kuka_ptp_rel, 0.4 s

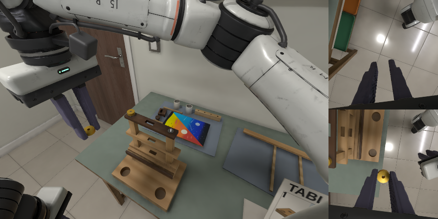R joints 109 -1 -82 76 -73 102 -141, 415 67 1136, 0 0 -100, -64 77 0, 23. L joints 96 50 -112 140 -101 76 -20, 281 179 900, 0 0 -100, -94 34 0, 24. Torso joints 398. Base. Head -20 40. Camera 150 -29 1377, 72 -26 -64, -34 -94 0

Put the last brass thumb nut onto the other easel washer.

R: GRIP(0.4)
L: PTP_REL {A1 0.00, A2 0.05, A3 -0.01, A4 0.02, A5 -0.02, A6 -0.01, A7 -0.03}
SET_base({forward 0.0, left 0.0, turn_left -13.73})
